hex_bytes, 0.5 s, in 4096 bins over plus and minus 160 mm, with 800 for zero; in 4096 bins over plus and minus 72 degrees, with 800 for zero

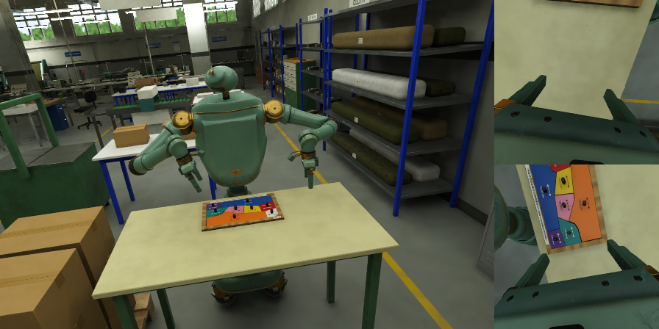R -276 577 1181, 32 95 4, 12 0 -99, 110. L 239 643 1250, 1 100 -1, 4 0 100, 110. Base. Camera 768, -4 39 92, 100 9 0

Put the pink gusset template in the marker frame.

78C81E7BD7FF8247FF000800800800800800800000800800800
